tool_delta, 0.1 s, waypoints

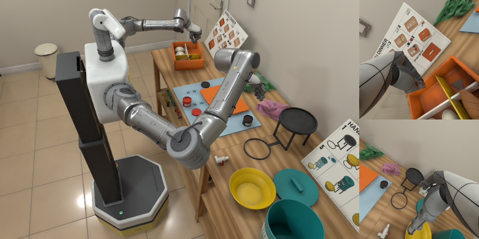R 263 677 777, 0 100 0, 96 0 28, 104, tips 9 -10 133, 25 112 135, 7 113 135, -11 113 131. L 110 908 1632, -1 97 25, -100 1 -9, 0, tips 17 -43 135, 18 -55 135, 7 -47 77, -11 -44 69. Base. Camera 1919, 0 72 69, 100 0 0

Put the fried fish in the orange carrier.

R500501500 L512500505490504505510t498512499i498484501m500500503r500500502 B500500500
